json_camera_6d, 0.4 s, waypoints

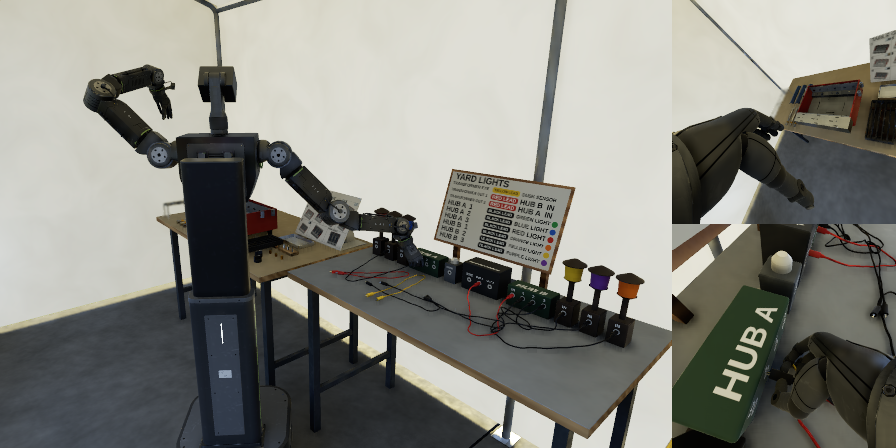R 347 173 1939, 16 64 75, 50 61 -62, 3, tips 13 27 90, 17 47 92, 6 38 53, -8 36 48, -18 35 43. L -752 -475 2000, 0 96 28, 6 28 -96, 81, tips 13 10 103, 18 -89 104, 3 -90 105, -11 -90 102, -24 -88 86. Base. Camera 1570, 0 -96 -28
{"right": {"position": [0.347, 0.173, 1.939], "rotation": [0.853, -0.474, 0.221, 0.497, 0.605, -0.622], "gripper": 0.003, "thumb": [0.013, 0.027, 0.090], "index": [0.017, 0.047, 0.092], "middle": [0.006, 0.038, 0.053], "ring": [-0.008, 0.036, 0.048], "little": [-0.018, 0.035, 0.043]}, "left": {"position": [-0.752, -0.475, 2.000], "rotation": [0.998, -0.019, 0.062, 0.065, 0.279, -0.958], "gripper": 0.081, "thumb": [0.013, 0.010, 0.103], "index": [0.018, -0.089, 0.104], "middle": [0.003, -0.090, 0.105], "ring": [-0.011, -0.090, 0.102], "little": [-0.024, -0.088, 0.086]}, "base": [0.000, 0.000, 0.000]}

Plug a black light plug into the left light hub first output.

{"right": {"position": [0.346, 0.173, 1.939], "rotation": [0.848, -0.476, 0.232, 0.507, 0.603, -0.616], "gripper": 0.001, "thumb": [0.014, 0.027, 0.090], "index": [0.017, 0.047, 0.092], "middle": [0.006, 0.038, 0.053], "ring": [-0.008, 0.036, 0.047], "little": [-0.018, 0.035, 0.043]}, "left": {"position": [-0.752, -0.475, 2.001], "rotation": [0.998, -0.019, 0.062, 0.065, 0.280, -0.958], "gripper": 0.081, "thumb": [0.013, 0.010, 0.103], "index": [0.018, -0.089, 0.104], "middle": [0.003, -0.090, 0.105], "ring": [-0.011, -0.090, 0.102], "little": [-0.024, -0.088, 0.086]}, "base": [0.000, 0.000, 0.000]}
